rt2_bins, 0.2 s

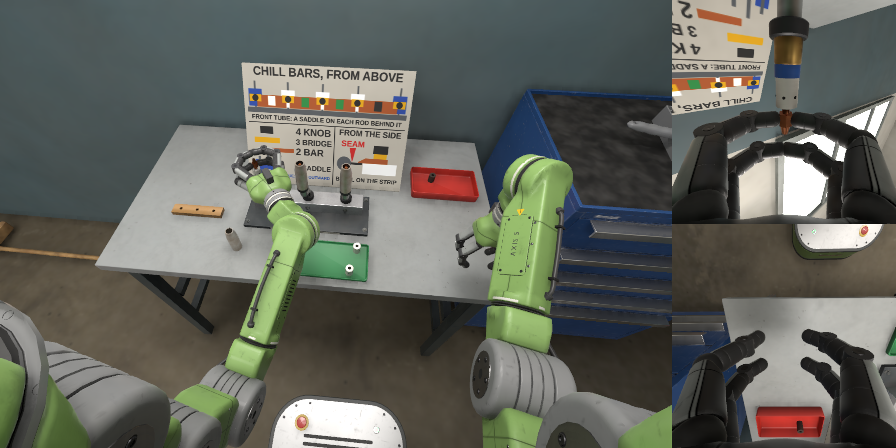R 473 -287 883, 0 0 -100, -1 100 0, 40, tips 18 -28 147, 18 28 147, -18 28 146, -18 -28 146. L 637 251 997, 83 55 -1, -55 83 0, 8, tips 18 13 130, 18 -11 130, -18 -6 129, -18 6 129. Base. Head 5 55. Camera 105 6 1505, 57 5 -82, 9 -100 0

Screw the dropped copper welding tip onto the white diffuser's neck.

0 128 128 128 128 128 128 174 128 128 128 128 128 128 128 128 128 128 128 128 128 128 127 128 128 128 255 128 128 128 128 128 128 128 128 128 128 128 128 128 128 128 128 128
